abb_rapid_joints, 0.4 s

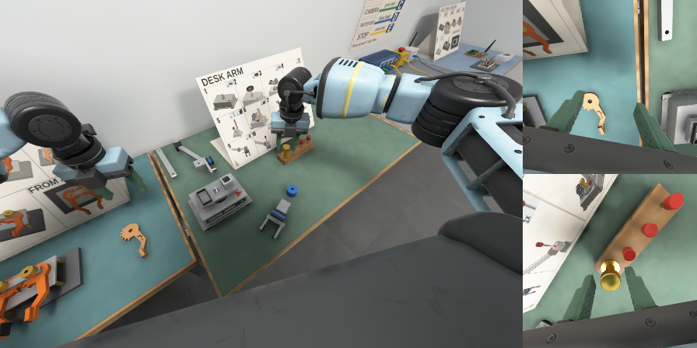R joints 120 31 -100 75 -87 81 -120, 609 -210 67, 0 0 -100, -29 -96 0, 42. L joints 130 49 -106 104 96 -82 54, 507 258 111, -1 0 -100, 2 -100 0, 70. Torso joints 389. Base. Head -14 52. Camera 194 -18 483, 60 -15 -79, -24 -97 0
T_ROB_R: MoveAbsJ [119.6,30.9,-100.1,75.0,-86.7,81.3,-119.5], vmax, fine, tool0;
T_ROB_R: g_MoveTo 41.8;
T_ROB_L: MoveAbsJ [130.3,49.1,-105.8,104.1,96.4,-81.9,54.4], vmax, fine, tool0;
T_ROB_L: g_MoveTo 69.7;
Set_torso [389.1];
Set_base [0.0,0.0,0.0];
Set_head [-14.0,51.8];

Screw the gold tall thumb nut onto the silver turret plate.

T_ROB_R: g_MoveTo 1.8;
Set_base [0.1,0.0,0.0];
